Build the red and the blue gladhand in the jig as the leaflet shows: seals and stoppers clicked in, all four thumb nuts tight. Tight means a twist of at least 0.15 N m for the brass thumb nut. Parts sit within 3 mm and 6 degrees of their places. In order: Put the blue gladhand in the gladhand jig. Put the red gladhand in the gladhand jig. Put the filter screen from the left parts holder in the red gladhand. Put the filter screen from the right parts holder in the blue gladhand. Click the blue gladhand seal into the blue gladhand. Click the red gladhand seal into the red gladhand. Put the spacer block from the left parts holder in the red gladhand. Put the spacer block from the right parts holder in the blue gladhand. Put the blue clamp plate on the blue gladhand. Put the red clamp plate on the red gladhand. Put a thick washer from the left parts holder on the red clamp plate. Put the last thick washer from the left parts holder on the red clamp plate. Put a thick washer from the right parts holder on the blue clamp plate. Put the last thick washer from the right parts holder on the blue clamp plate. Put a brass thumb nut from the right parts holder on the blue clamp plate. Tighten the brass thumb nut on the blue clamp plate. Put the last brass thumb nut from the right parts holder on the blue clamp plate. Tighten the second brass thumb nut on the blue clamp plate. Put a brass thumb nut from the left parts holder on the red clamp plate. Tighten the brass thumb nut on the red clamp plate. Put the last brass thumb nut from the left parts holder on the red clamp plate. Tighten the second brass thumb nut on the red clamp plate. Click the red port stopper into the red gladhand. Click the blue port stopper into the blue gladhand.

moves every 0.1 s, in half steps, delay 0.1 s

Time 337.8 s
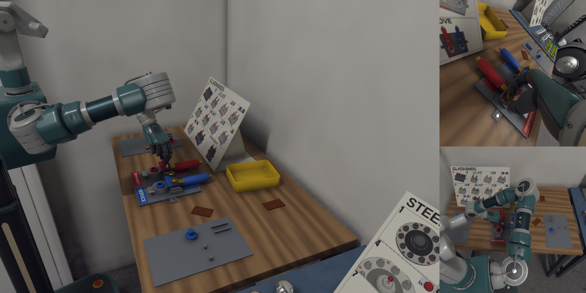C526 R445642513501600500559499419011t513534624i524560625m506560625r490543556l478542551e453560465

R500498500500526500500e427374567
R502496499502526499500t505521492i497488496m499490496e441412549
R502498499500526500500t505524491i497487495m499489495e460454534
R502498499501520502500t505524490i497486495m499488494e469468528
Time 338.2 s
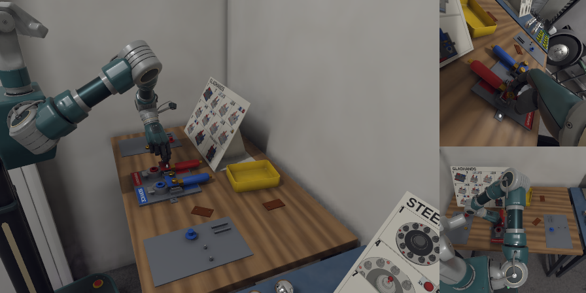C526 R445642513500600500542500409011t515534623i524560625m506560625r490543556l478542551e441541476

R500498500500512500500
Rt505523491i498488496m500489495
hold
hold
R498498501500496500500t504516495i498492497m500493497
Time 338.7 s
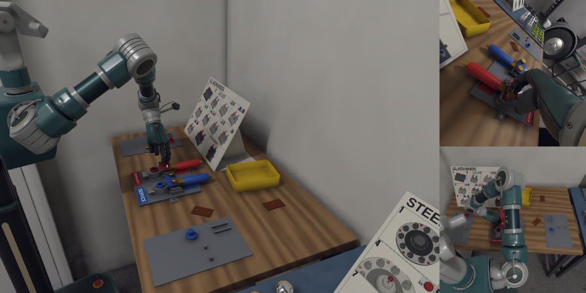C526 R445642513500600499538499407011t514534624i524560625m505560624r490543556l478542551e438538478

R498498501500484500500t501506498i499497499m500498499e513510485
R500498500500448500500t500499500i500501500m500501500e531524462
R499500498499410503500t500499500i500501500m500501500e548538436
R497500499499388503500t500499500i500502500m500502500e557554414
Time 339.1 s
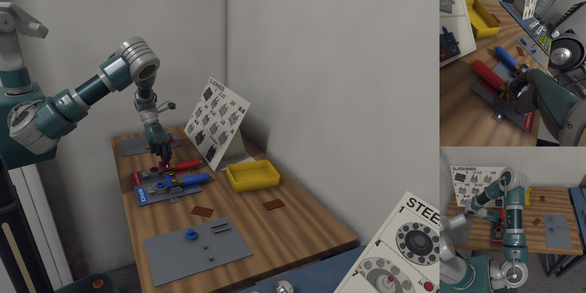C526 R445642513500600500558500418014t514532624i524561625m505561625r490543556l478542551e441540475

R496500500500382500500t500499500i500503500m500503500e557566399
R497500499500382500500t499498500m500503500e544554390
R497500499500382500500t499499499i500501500m500502500e529542381
R496500500500382500500e518540366
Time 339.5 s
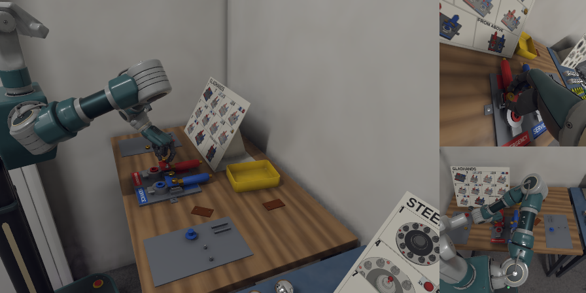C526 R446642512499600499599500485020t515529624i524564625m505564625r490543556l478542551e451551456

R493502499500382500500m500499500e509556348
R497500497500382500500e494558344
R498500496500384500500t500499500m501500500r500499502l500499501
R499498498500394500500t500499501i500501500m501501500r500497503l501497503
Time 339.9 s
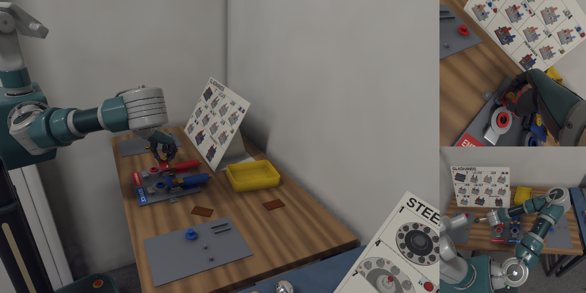C526 R446642512500600499579500561020t514529623i524564625m505563625r490543556l478542551e453560429

R497500499499406503500m501502500r500498506l501498505e474492435
R498500501499416503500i500501500
R500500500501428502500t501500500l500500503
R500498500503438501500r500500502e491486491
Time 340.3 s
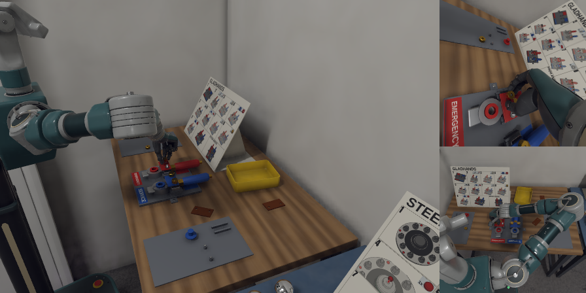C526 R445642512500600499522501598022t514528624i524566625m506565625r490541562l479540556e448558415

R501498502501444502500l500500501e500514487
R501498502501444502500e507544486
R498500501501438502500r500500502l500500502e511560491
R497500499500430500500
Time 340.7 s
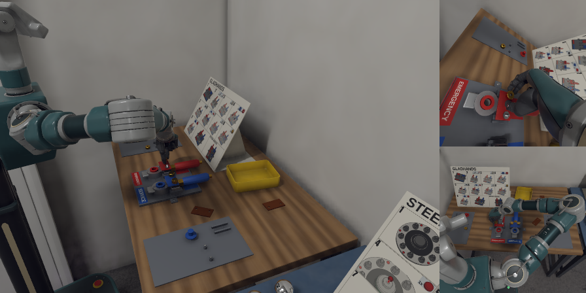C526 R446642512500600500488500599022t515528624i524566625m506565625r490541563l478540557e449561413

R496500502500424500500
R496500502500410500500l501500501
R496500502498396501500e527532564
R498498501498384501500e529520586
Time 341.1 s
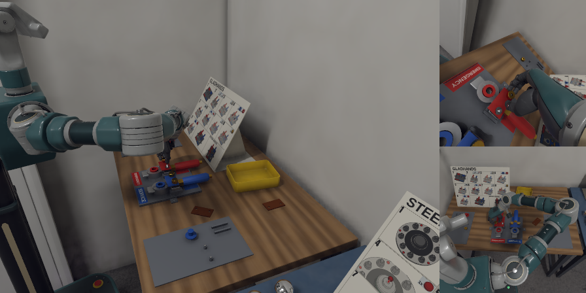C526 R446642512500600499430501571023t515528624i524566625m506566625r490541565l479539559e454572420

R497498503499382503500
R497500503501382502500e520508605
R496500502500382500500
R496498502499382498500r500499501e506494603
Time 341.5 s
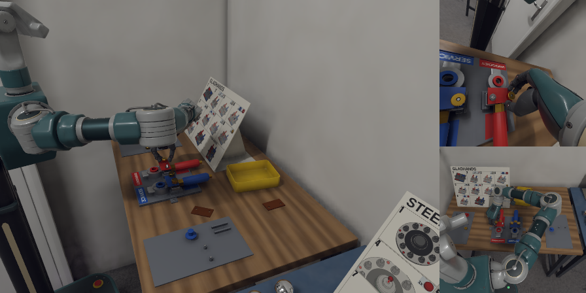C526 R446642512499600501400499508023t515528624i524566625m506566625r490541565l479539559e457574435

R495500503497382497500
R495500504497382497500r500500501e495490588
R497500503497384497500
R498498501497418499500
